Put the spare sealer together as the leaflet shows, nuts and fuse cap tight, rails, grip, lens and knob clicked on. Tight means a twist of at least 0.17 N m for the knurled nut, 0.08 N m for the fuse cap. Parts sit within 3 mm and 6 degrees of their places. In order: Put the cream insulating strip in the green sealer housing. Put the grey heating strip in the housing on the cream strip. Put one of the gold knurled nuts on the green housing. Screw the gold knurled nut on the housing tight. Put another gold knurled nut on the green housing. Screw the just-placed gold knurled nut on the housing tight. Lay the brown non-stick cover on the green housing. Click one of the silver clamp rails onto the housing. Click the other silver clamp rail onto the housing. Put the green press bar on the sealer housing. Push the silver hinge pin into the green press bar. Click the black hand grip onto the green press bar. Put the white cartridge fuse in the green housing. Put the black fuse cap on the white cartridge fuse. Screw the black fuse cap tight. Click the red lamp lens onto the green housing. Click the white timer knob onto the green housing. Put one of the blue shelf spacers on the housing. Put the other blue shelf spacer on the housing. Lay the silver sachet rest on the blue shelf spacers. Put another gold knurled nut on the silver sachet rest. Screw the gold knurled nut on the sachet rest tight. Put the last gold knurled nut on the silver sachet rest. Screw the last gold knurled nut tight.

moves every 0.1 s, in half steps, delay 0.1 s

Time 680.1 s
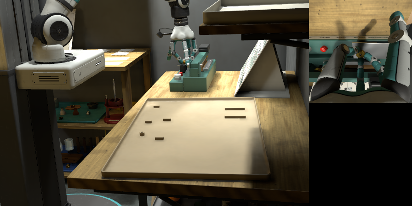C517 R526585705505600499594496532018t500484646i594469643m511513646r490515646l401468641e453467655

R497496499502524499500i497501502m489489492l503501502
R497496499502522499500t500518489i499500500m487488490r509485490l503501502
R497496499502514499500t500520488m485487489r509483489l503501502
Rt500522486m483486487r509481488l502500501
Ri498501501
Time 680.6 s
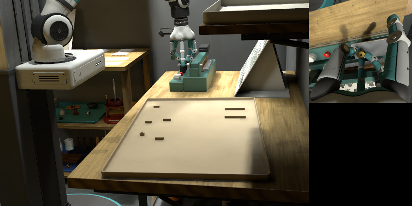C517 R526585705505600499598495518018t500485646i592470644m513513647r492516646l406469643e453467655

Ri497501501
R498496501499502498500t501521486m482486487
R498496501499510498500
R498496501502518499500
R500496500502514499500
R500496500500506500500t501521486m481487487r508480487l501501500
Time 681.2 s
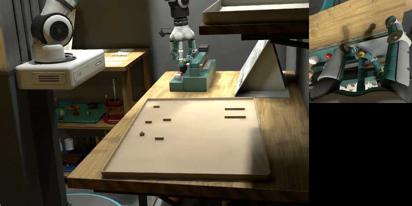C517 R526585705505600499599495510018t500485646i589471645m513513647r492516646l406469643e453467655

hold
Rt501521486m481488487
R497496499502504499500t501521486l503501501
R497496499502512499500t502521486l504501502
R499496498502518499500t502521486
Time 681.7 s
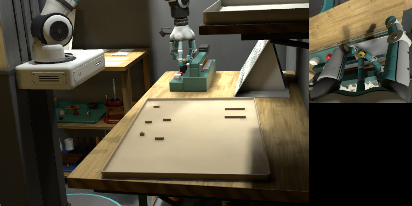C517 R526585705505600499600495508018t500485646i589471645m512513647r491516646l408470644e453467655

R499496498500514500500t502521486r508480487
Rt502521486m481488487
Rt502521486
Rt502521486m480489487
R497496499501504497500t502521486r508479487
R497496499501512497500t502521486
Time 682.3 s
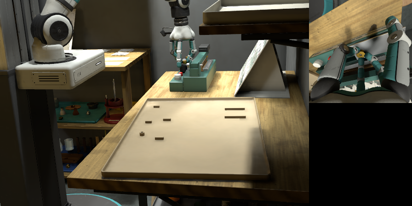C517 R526585705505600499600495500018t500485646i589471645m512513647r491516646l411471645e454467655

R499496498502518499500t502521486
R499496498500514500500t502521486
Rt502521486
Rt502521486m479489487
Rt503521486
R499496498502504499500t503521486
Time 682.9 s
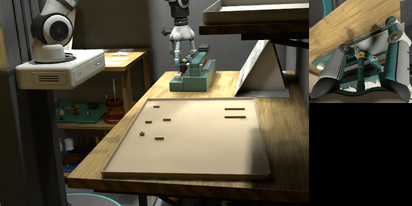C517 R526585705505600498599495491018t500485646i589471645m512513647r491516646l411471645e453467655

R499496498502512499500t503521486m479490487r507479487
R499496498502518499500t503521486
R499496498500514500500t503521486
Rt503521486r508479487
Rt503521486
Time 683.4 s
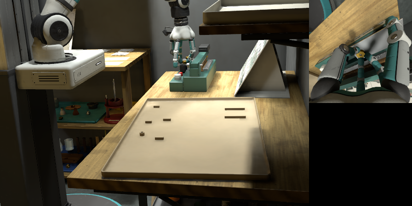C517 R526585705505600499598495483018t500485646i589471645m511514647r491515646l411471645e453467655

Rt503521486
R499496498501504497500t503521486
R499496498501512497500t503521486
R499496498502520499500t503521486
R499496498500516500500t503521486m479490488
Rt503521486
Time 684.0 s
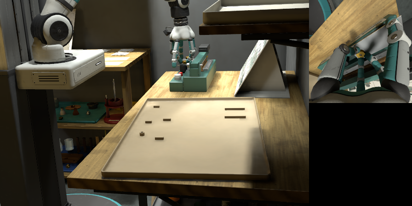C517 R526585705505600499596495474018t500485646i589471645m511514647r491515646l411471645e453467655

Rt503521486m478491488
Rt504521486m478491487
Ri507498496
Ri511497494
Ri512496493
Ri511496493m479490487
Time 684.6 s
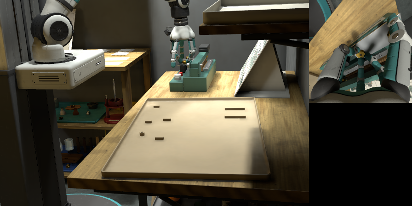C517 R526585705505600498596495473018t500485646i596469641m511514647r491515646l411471645e453467655

Ri509497493
Ri508497493
Ri508498493
hold
hold
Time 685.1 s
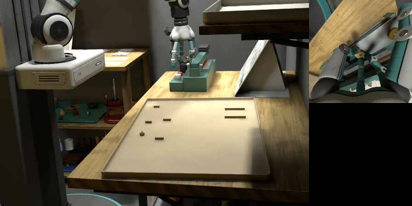C517 R526585705505600498596495473018t500485646i609465632m511514647r491515646l411471645e453467655

hold
R499496498502512499500
R499496498502520499500
hold
R499496498500506500500
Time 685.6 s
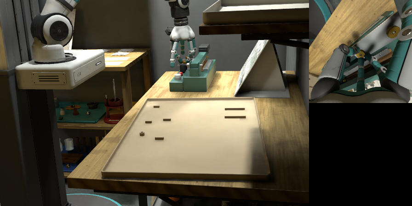C517 R526585705505600499594495466018t500485646i611464630m511514647r491515646l411471645e453467655

hold
hold
R499496498499512498500
R499496498501520497500
R499496498502514499500
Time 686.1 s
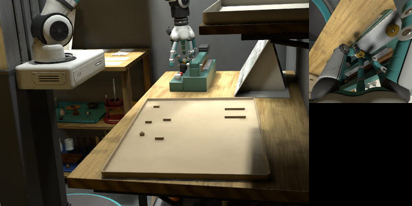C517 R526585705505600498592495460018t500485646i611464630m511514647r491515646l411471645e453467655

hold
hold
R499498496500508500500
R499498496500512500500
R499496496499514498500
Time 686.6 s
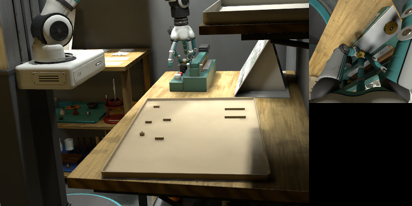C517 R526585705505600499589495455018t500485646i611464630m511514647r491516646l411471645e454467655

R499496496499512498500
R499498496502508499500
hold
hold
Rt500505495m498502498r500498498
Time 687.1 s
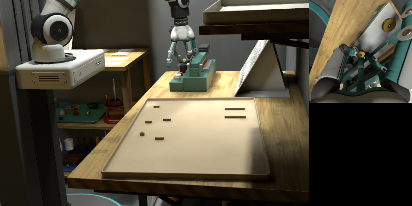C517 R526585705505600499586495450018t500485646i611464630m511514647r491516646l411471645e453467655

Rt500492499m503505500r497505500
Rm503505500
R497496499t500492498m503505500r496504499
Rt500493500m502502500r497502500
Rt500497502m499500500r499499501
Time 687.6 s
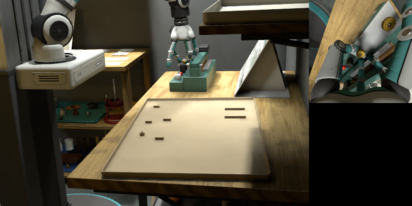C517 R526585705505600499586495449033t500475644i611464630m515520646r488520645l411471645e453467655

Rt500500502
Rt500502502r500498501
Rm499499500
hold
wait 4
R499482498
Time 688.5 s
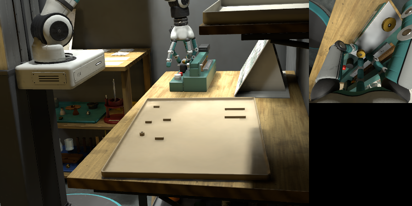C517 R526585705505600499586495449030t500476647i611464630m513518646r487518647l411471645e453467655

R499466498
R497458499
R497460499
R497474499
hold
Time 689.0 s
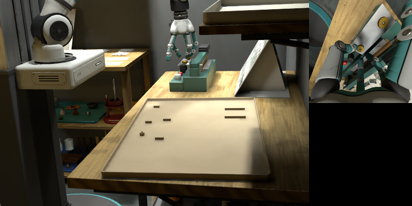C517 R526576705505600499586495449030t500476647i611464630m513518646r487518647l411471645e450464653

hold
hold
R489474494498496501500
R480446486499490503500
R472426483501486502500
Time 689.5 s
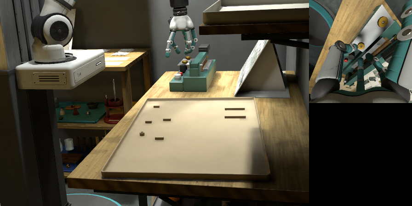C517 R524571704505600499588495452030t500476647i611464630m513518646r487518647l411471645e448462651

R471420481501486502500
R475430484499486503500
R480446486499490503500
R487470494501494502500
R495488498501498502500
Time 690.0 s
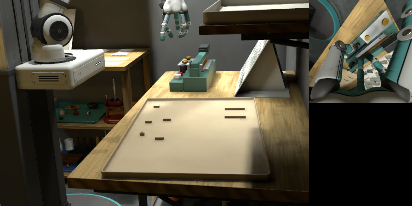C517 R518555701503600500592497462030t500476647i611464630m513518646r487518647l411471645e439456645

hold
R499498498
R497498493t500499500i499500502m502502500r498502500l484495490
R494498468t500496500m504505500r496505500
R491496439500498500500t500492500i500500501m506508500r494508500
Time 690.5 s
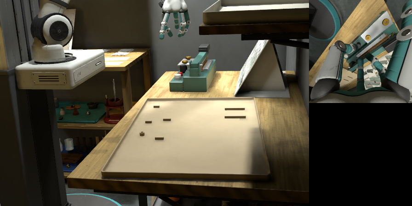C517 R518555698503600499592497462034t500474647i611464630m514520646r486520646l401468640e439455643

R487496406500496500500t500490500i502499499m507509500r493509500l488496491
R484496382500496500500t500490500m506509500r493509500l491497493
R484496371500496500500l493498494
R484496369498496501500l496499497
R483498372499496503500r499501500
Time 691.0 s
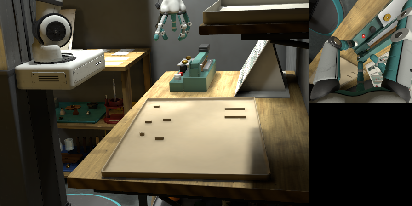C517 R514554667502600500594498465059t500462647i612464630m522530646r478531646l388464630e428449630

R483498374499496503500
R485500377498496501500
R486504381498496501500
R486506385498496501500
R487508389498496501500
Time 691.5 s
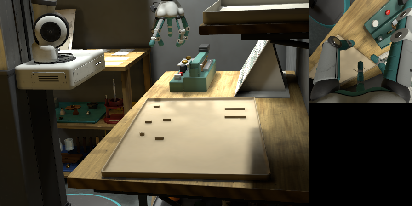C517 R510555634501600501595499469060t500462647i611464631m522531646r477531646l387463629e419447623

R487510395498496501500
R489510399
R488512402498498501500
R488512402498496501500
R488512402498496501500
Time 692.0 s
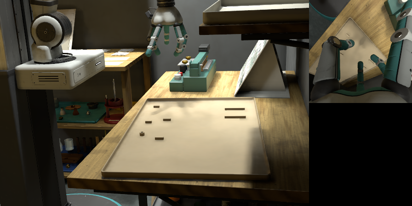C517 R507558610501600501596499472060t500462647i611464631m522531646r477531646l387463629e417447621

R488512404
R488512404498498501500
R489512406498496501500
R492510419
R493508438498498501500
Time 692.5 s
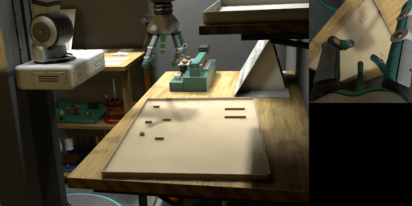C517 R503562582500600501597500475060t500462647i611464631m522531646r477531646l387463629e422448615

R495504465
hold
hold
hold
hold
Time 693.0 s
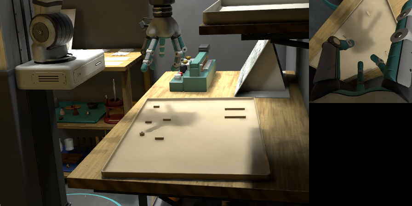C517 R503563578500600500597500475060t500462647i611464631m522531646r477531646l387463629e423448614

hold
hold
hold
hold
hold
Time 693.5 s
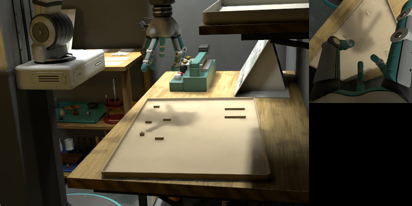C517 R503563578500600500597500475060t500462647i611464631m522531646r477531646l387463629e423448614

hold
hold
